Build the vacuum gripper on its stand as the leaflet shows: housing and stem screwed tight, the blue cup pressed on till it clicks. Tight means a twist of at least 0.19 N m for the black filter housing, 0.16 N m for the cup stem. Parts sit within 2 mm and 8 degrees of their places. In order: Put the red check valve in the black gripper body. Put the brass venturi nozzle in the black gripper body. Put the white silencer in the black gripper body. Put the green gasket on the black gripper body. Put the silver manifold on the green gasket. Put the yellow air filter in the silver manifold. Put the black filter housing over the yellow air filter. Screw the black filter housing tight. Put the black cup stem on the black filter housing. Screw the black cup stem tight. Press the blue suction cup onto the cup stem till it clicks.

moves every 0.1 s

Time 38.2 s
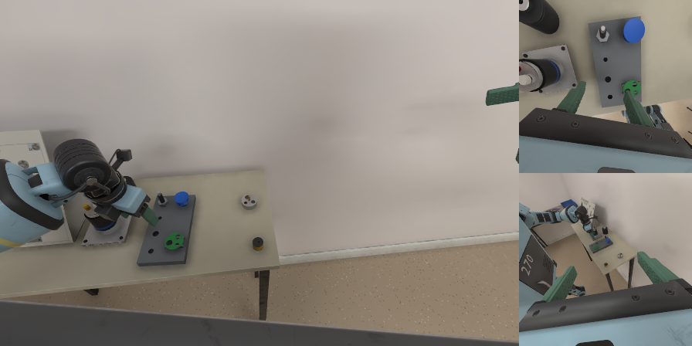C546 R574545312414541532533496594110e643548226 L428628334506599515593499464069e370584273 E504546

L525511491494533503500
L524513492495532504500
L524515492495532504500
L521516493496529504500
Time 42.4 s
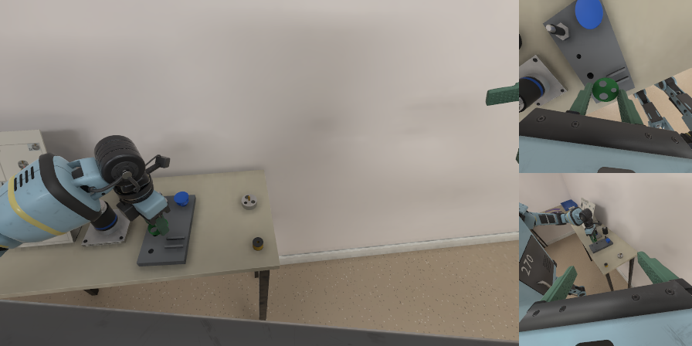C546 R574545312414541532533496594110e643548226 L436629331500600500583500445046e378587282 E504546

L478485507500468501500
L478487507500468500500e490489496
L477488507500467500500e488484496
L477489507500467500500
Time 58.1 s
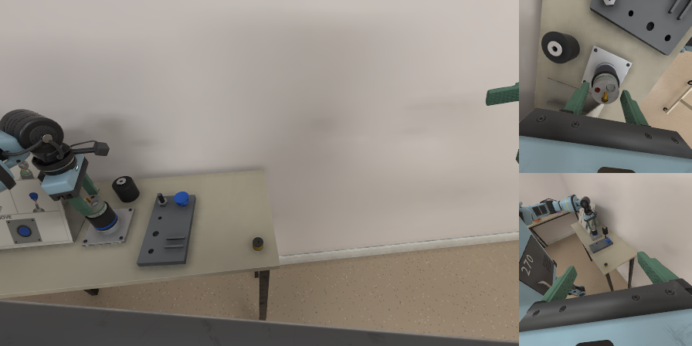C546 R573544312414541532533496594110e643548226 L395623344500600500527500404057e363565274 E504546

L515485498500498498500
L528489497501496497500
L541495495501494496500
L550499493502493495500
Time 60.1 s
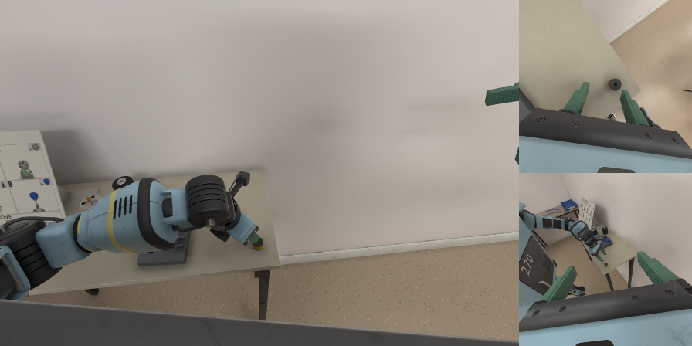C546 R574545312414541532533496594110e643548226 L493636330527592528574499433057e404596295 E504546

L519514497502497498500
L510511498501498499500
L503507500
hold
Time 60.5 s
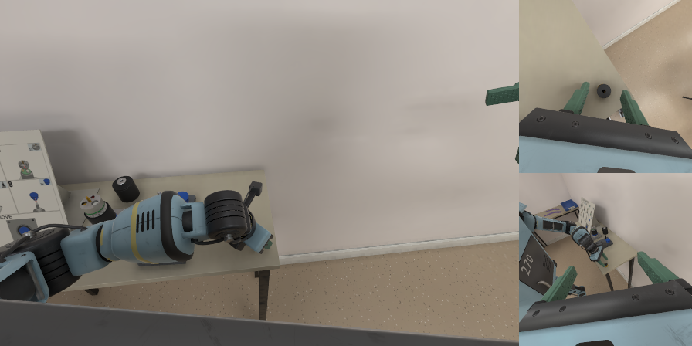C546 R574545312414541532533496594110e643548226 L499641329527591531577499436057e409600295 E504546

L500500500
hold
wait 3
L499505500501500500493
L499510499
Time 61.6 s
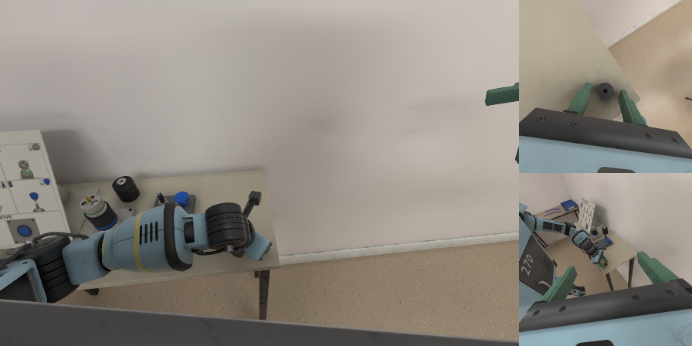C546 R574545312414541532533496594110e643548226 L498648328527591533577500436050e408602292 E504546

L500505500
hold
hold
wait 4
L500500500500500500460
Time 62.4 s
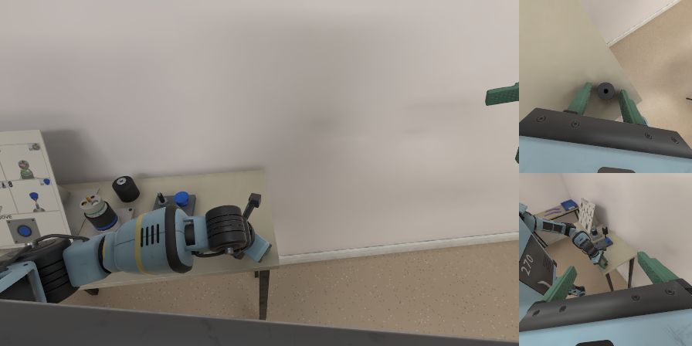C546 R574545312414541532533496594110e643548226 L498649328527590533577500436050e408603291 E504546

L500500500500500500460
L500500500500500500460
L500500500500500500470
hold
hold
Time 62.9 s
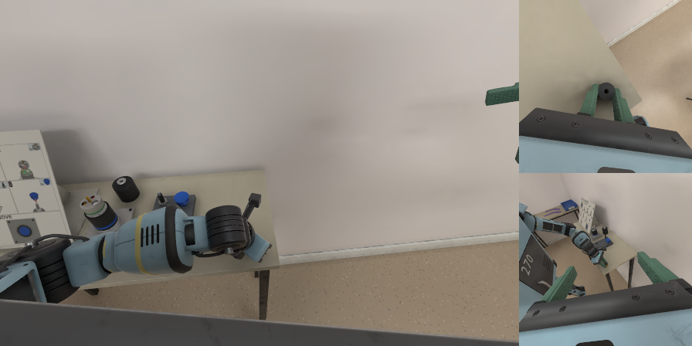C546 R574545312414541532533496594110e643548226 L498649328527590533577500436026e408603291 E504546

L500497500
L500492500
L496484501500498500500
L491475502500495500500
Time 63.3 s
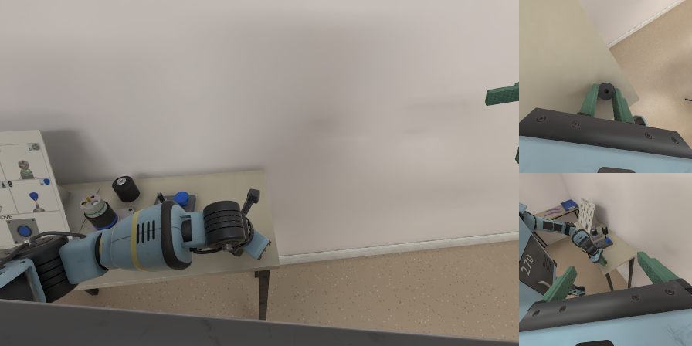C546 R574545312414541532533496594110e643548226 L497644328527590533578500437026e407602292 E504546

L481469503500493500500
L469466505499491500500
L459466507499490500500e469480499
L453470507500489500500
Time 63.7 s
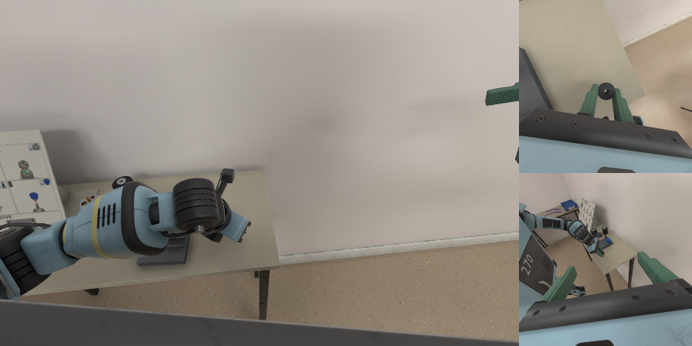C546 R573545312414541532533496594110e643548226 L483630331523590537586500448026e398595293 E504546

L449474508500487500500
L447477508499487500500
L447480508499487500500
L446482507500487501500
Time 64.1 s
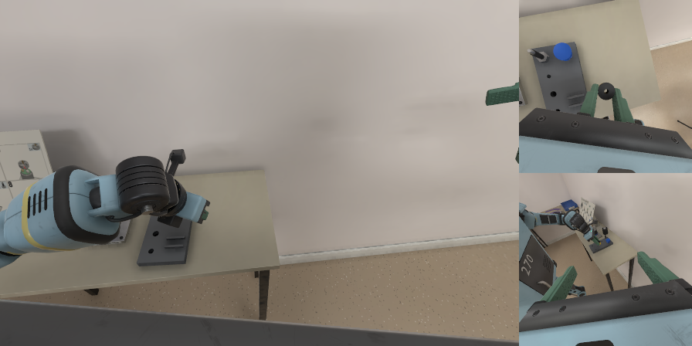C546 R574545312414541532533496594110e643548226 L460620334515591540594499466026e383587287 E504546

L445484507500486501500
L444485508500486500500
L444487508500487500500
L443488508500487500500
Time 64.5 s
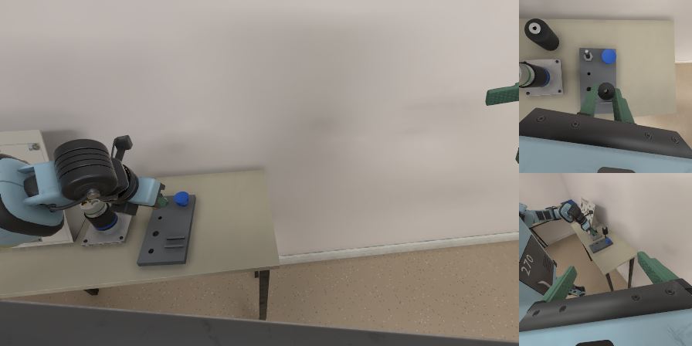C546 R574545312414541532533496594110e643548226 L436614338507590542599499485026e369577276 E504546

L443490508500487500500
L443491508500487501500
L443493507500487501500
L443494507500488500500
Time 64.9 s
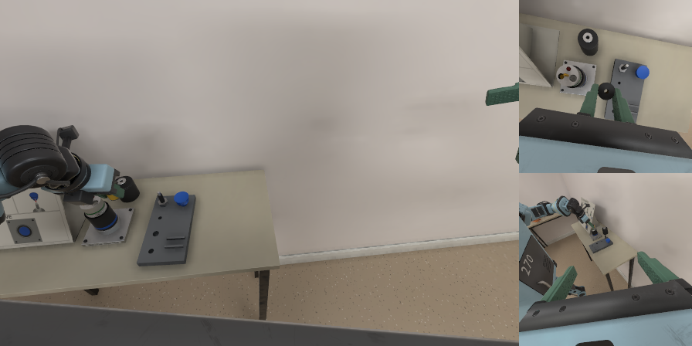C546 R574545312414541532533496594110e643548226 L412610342499591542600499504026e359567265 E504546

L448497506500490500500
L456501505500492500500
L468504504500494501500
L481506502
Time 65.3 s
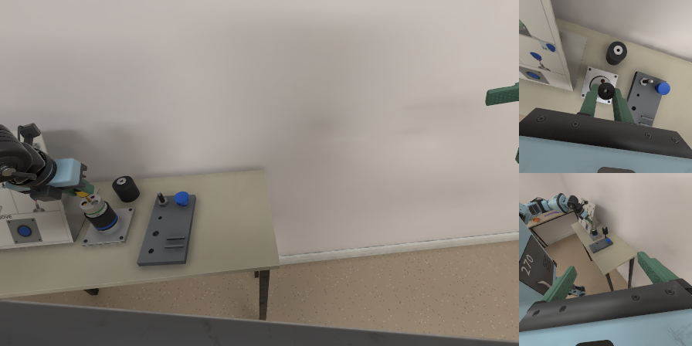C546 R574545312414541532533496594110e643548226 L395611344494591542599500515026e355560257 E504546

L492505501500498500500
L497503500500499500500
hold
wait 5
L501501500
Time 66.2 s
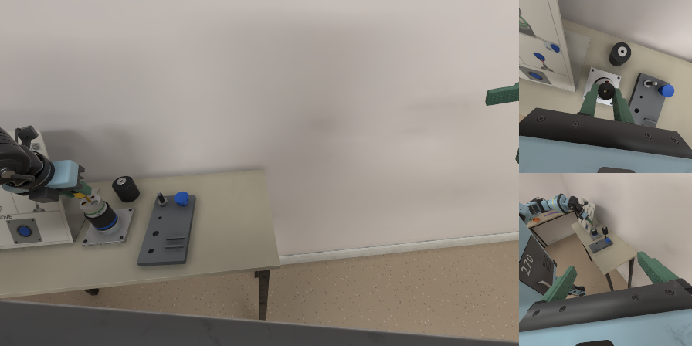C546 R574545312414541532533496594110e643548226 L394612344494591542599500516026e355559257 E504546

L502503501
L502505501
L501506500
L500506500
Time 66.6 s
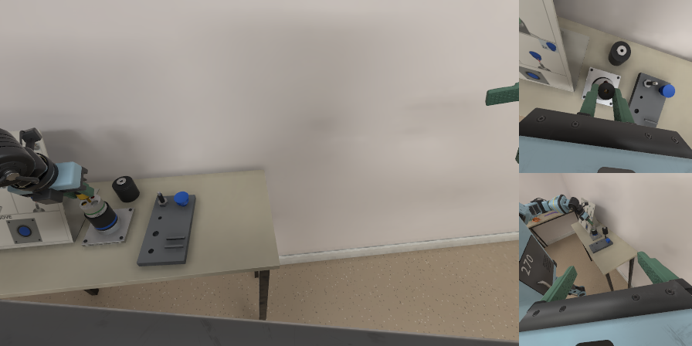C546 R574545312414541532533496594110e643548226 L394614344494591541599500516026e355560257 E504546

L500506500
L500505500
L500505500
L500506500
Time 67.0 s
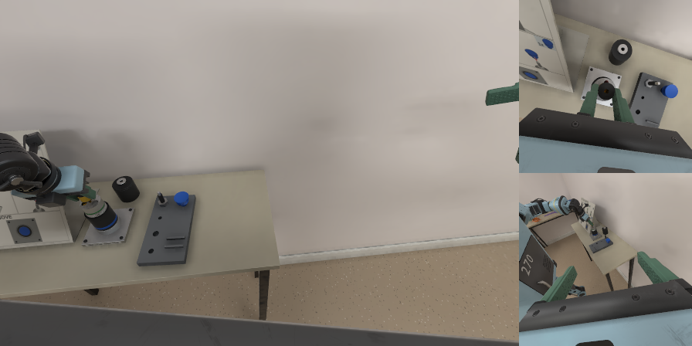C546 R574545312414541532533496594110e643548226 L394616344494591542599500516026e355561257 E504546

L500506500
L500506500
L500506500
L500505500
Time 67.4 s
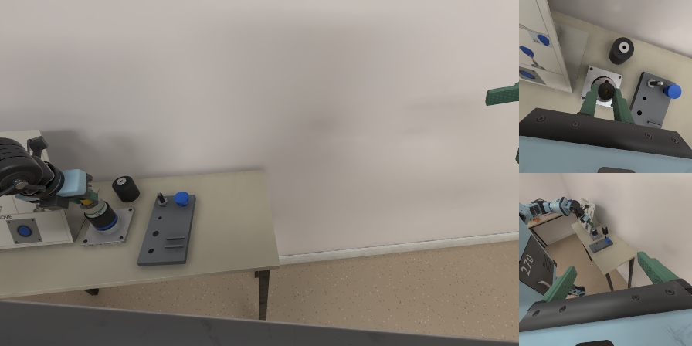C546 R574545312414541532533496594110e643548226 L394619344494591542599500516026e355562257 E504546

L500503500
hold
hold
L500500500500500500540
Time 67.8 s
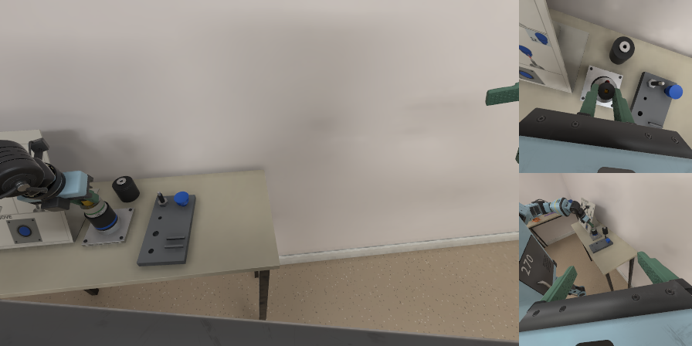C546 R574545312414541532533496594110e643548226 L394620344494591542599500516026e355562257 E504546

L500500500500500500540
L500500500500500500540
L500500500500500500540
L500500500500500500527
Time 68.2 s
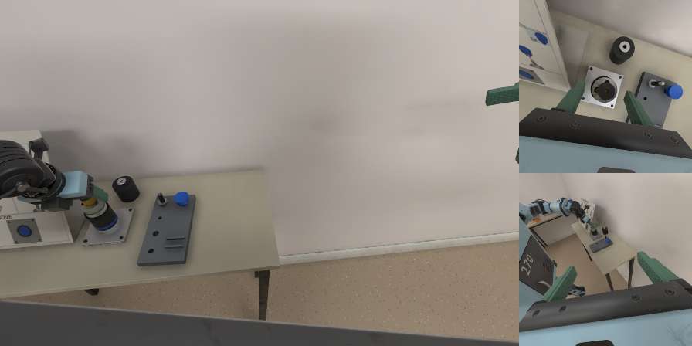C546 R574545312414541532533496594110e643548226 L394620344494591542599500516078e355562257 E504546

hold
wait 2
L500499500
L500495500
L500490501499501500500
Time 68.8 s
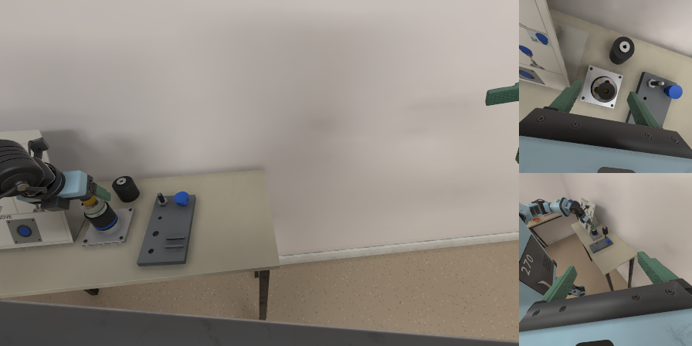C546 R574545312414541532533496594110e643548226 L394619344494591542599500516083e355562257 E504546

L501487504498504500500
L502488508497508499500e502498507
L502494517494516499500
L502501524492522500500
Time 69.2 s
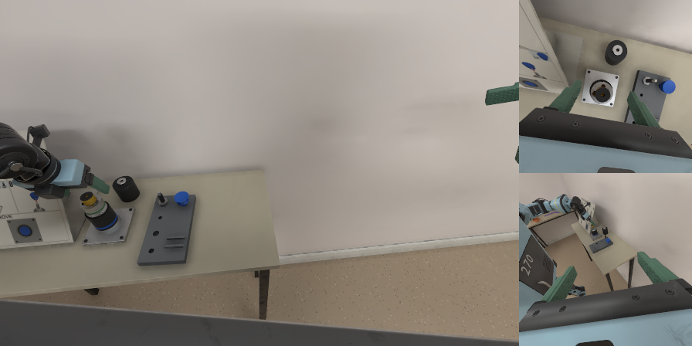C546 R571542318414541531533496594110e641546232 L392612352499593537600500504083e354560264 E504546

L504509527489527501500
L503511528489530502500
L503512528489531504500
L502513526489531505500
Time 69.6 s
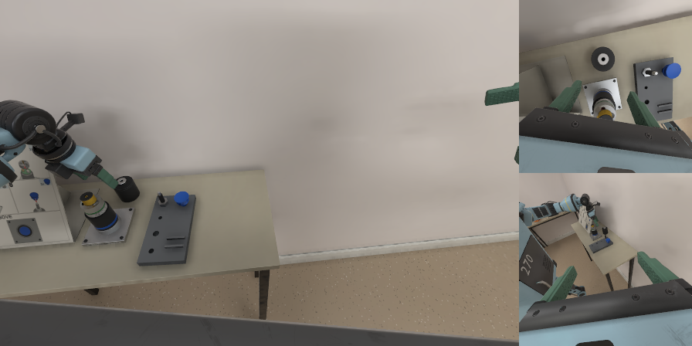C546 R574545313415541532533496594110e643548226 L397619360509598519592499461083e366570276 E504546

L501515525490531506500
L500517524491529507500
L499517521493525507500
L499516516495520507500
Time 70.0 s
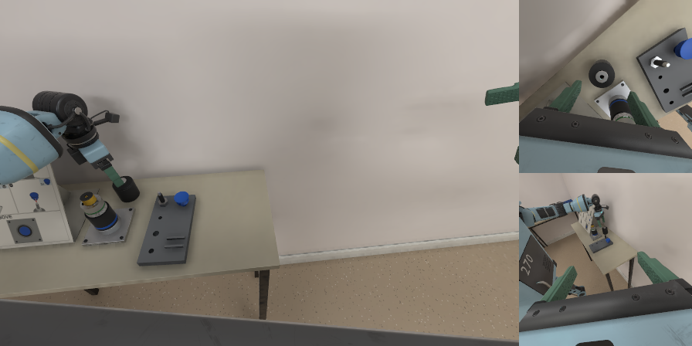C546 R574545313415541532533496594110e643548226 L398626370505600502568498427083e380573293 E504546

L498513509497514505500
L499509504499508503500
hold
L499502500
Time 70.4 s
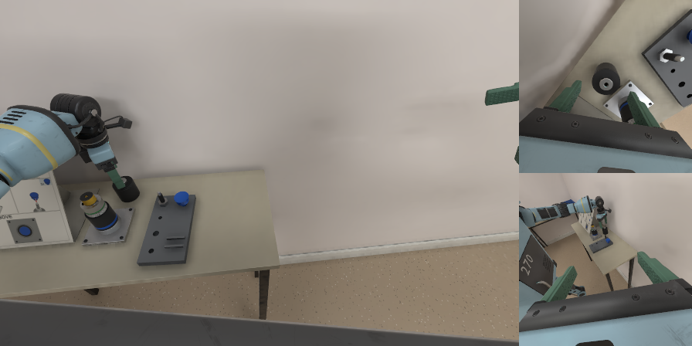C546 R571542318414541531533496594110e641546232 L394627376500600499558499418083e383570300 E504546

hold
L500500500500500500500
hold
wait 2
L501504501
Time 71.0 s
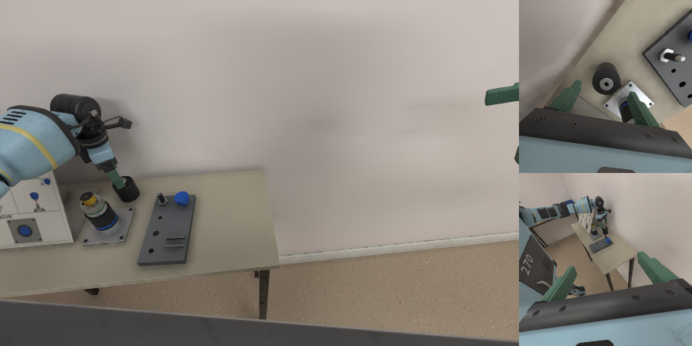C546 R571542318414541531533496594110e641546232 L394627376500600500558499418083e382570300 E504546

L501508501
L502514501
L503518501
L502518501
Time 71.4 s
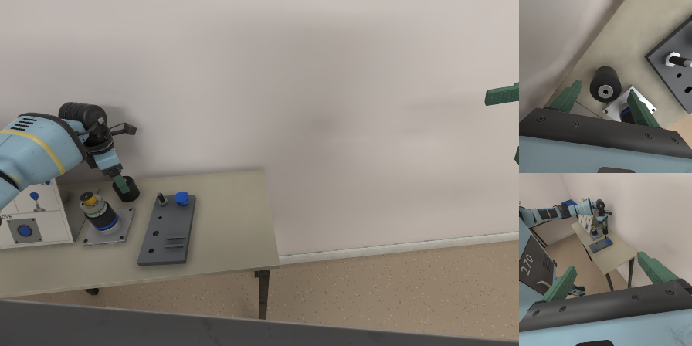C546 R571542318414541531533496594110e641546232 L395634377500600499558499418083e384573301 E504546

L500513500
L500509500
L500507500500500501500
L500504500
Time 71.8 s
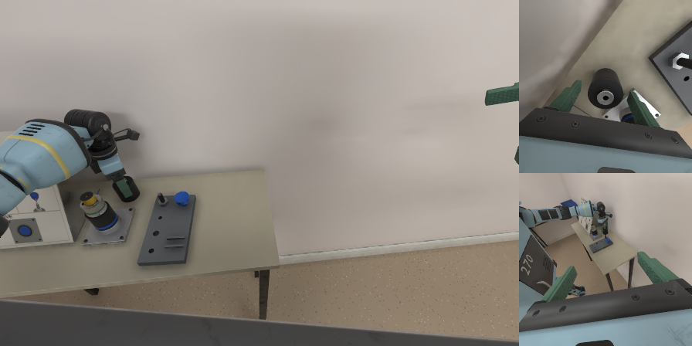C546 R571542318414541531533496594110e642546232 L395638377500600499558500418083e386574301 E504546

hold
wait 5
L500500500500500500460
L500500500500500500460
L500500500500500500460
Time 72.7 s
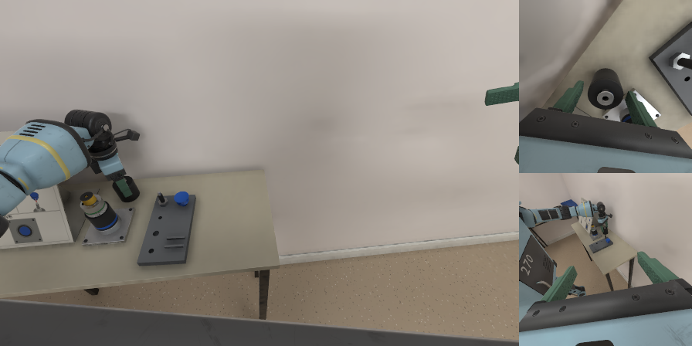C546 R571542318414541531533496594110e641546232 L395638377500600499558500418069e386574301 E504546

L500500500500500500460
L500500500500500500460
L500500500500500500490
L500498500500500500490
L500494500500500500490
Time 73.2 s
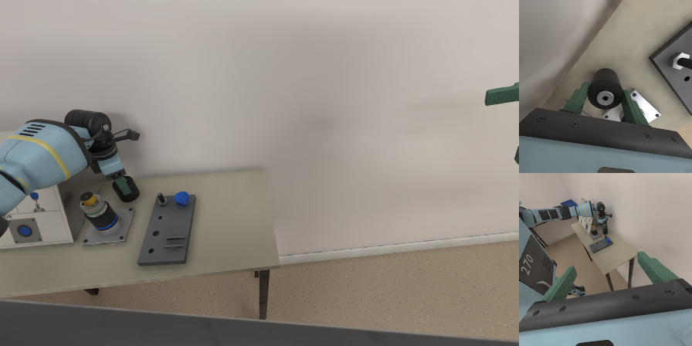C546 R571542318414541531533496594110e641546232 L395637377500600499558500418057e386574301 E504546

L500486500500497500500
L500478499500492500500
L500471497500488500500
L499466494500485500500
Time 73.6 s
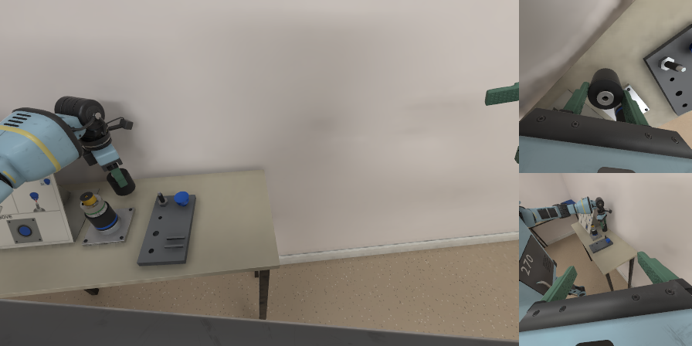C546 R574545313414541532533496594110e643548226 L398629372499600500567500426057e385574297 E504546

L499465491500483500500
L499465490500482499500
L499467488500481499500
L498468487500481500500
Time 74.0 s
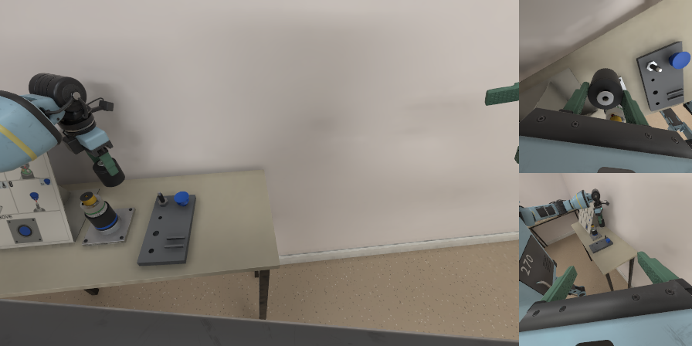C546 R571542318414541531533496594110e641546232 L394612371500600500585500448057e377567297 E504546

L498470485500482500500
L499471484499482499500
L498472482499481499500
L498472481500481500500
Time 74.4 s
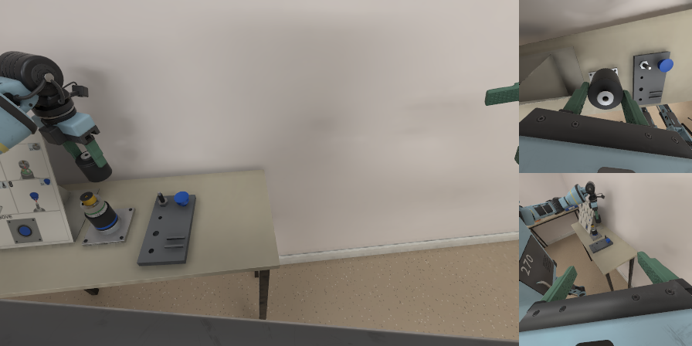C546 R571542318414541531533496594110e641546232 L393600364500600500596500474057e372563292 E504546

L497474478500481500500
L497476474499482500500e482486482
L496486472499482499500e481487478
L497502472500482499500
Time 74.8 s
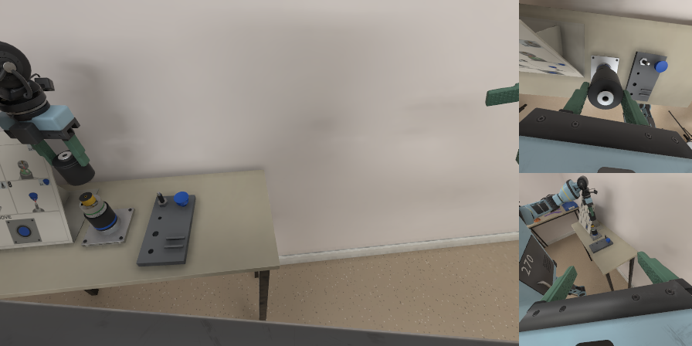C546 R573544312414541532533496594110e643548226 L394594349501600500600499500057e366560281 E504546

L498514478500485499500
L499522488499488500500
L500521496499492500500
L500519500
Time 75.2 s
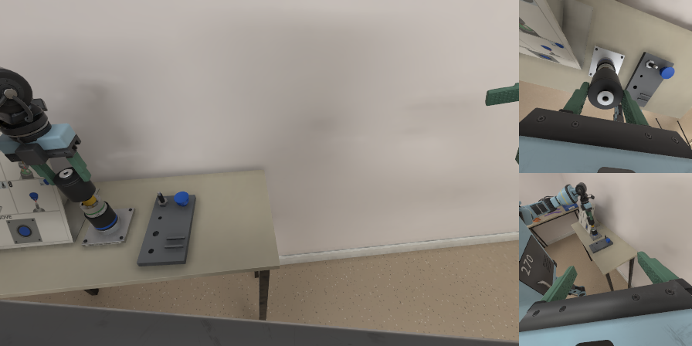C546 R574545312414541532533496594110e643548226 L394603344501600499599499515057e363562275 E504546

L500515500
L499512500
L499508500
L500504500
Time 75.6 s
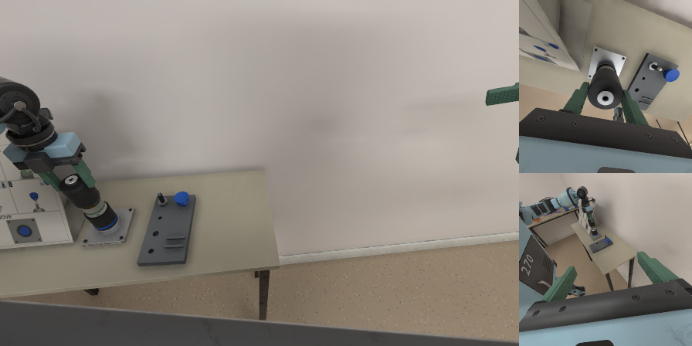C546 R574545312414541532533496594110e643548226 L394608344501600499599499515057e363563274 E504546

hold
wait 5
L500501500
L501503499
L501505499
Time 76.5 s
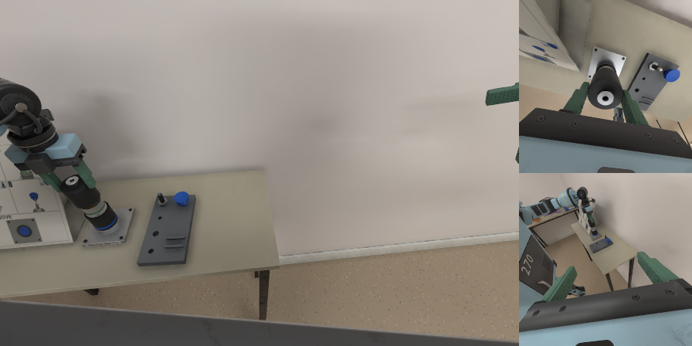C546 R574545312414541532533496594110e643548226 L394608344501600499599499515057e363564274 E504546

L501505499500500501500
L501505500
L501506500
L500506500
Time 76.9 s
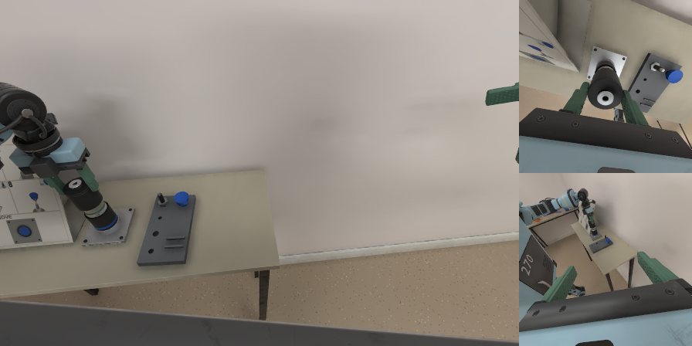C546 R574545312414541532533496594110e643548226 L394611344500600499599500515057e363564274 E504546

L499505500
L500505500
L500506500
L500506500
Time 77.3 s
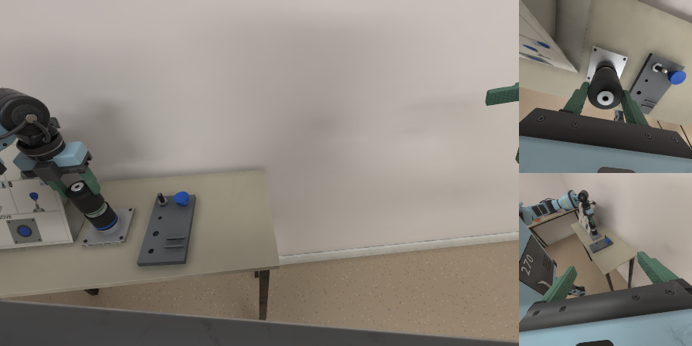C546 R574545312414541532533496594110e643548226 L394613344500600499599500515057e363565274 E504546

L500505500
L500505499
L500506500
L500506500
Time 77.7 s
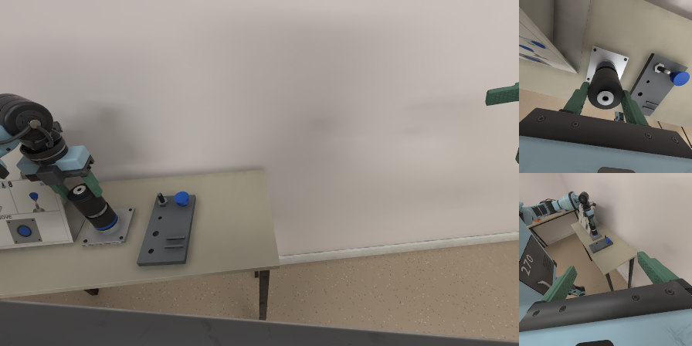C546 R574545312414541532533496594110e643548226 L394616344500600499599500515057e363566274 E504546

L500505500
L500505500
L500505500
L500505499
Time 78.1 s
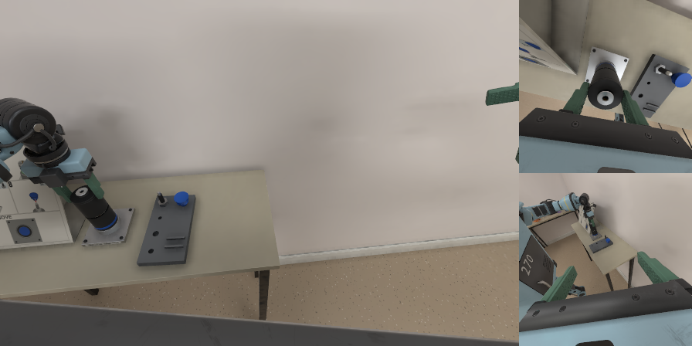C546 R574545312414541532533496594110e643548226 L394618344500600500599500515057e363566274 E504546

L500506499
L500500500
L500500500500500500500
hold
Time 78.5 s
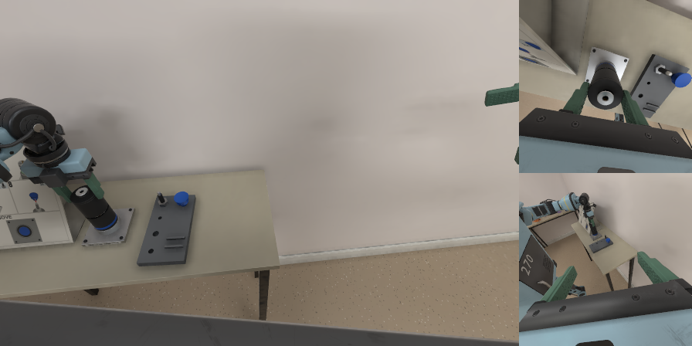C546 R573545312414541532533496594110e643548226 L394618344500600500599500515057e363566274 E504546

hold
hold
hold
L500500499500522500500
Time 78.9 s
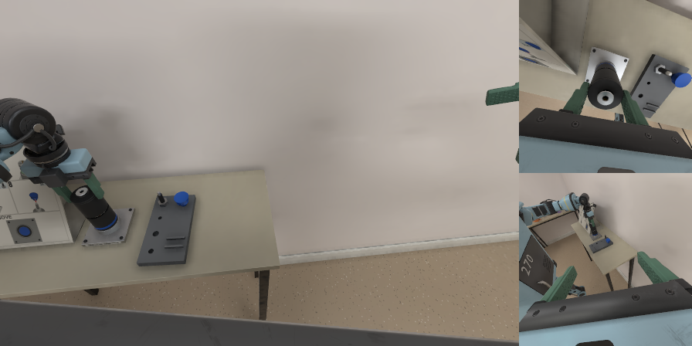C546 R573545312414541532533496594110e643548226 L394618344500600500599500512057e363566274 E504546

L500500499500543500500
L500500499500552500500
L500500499500553500500
L500500499500553500500
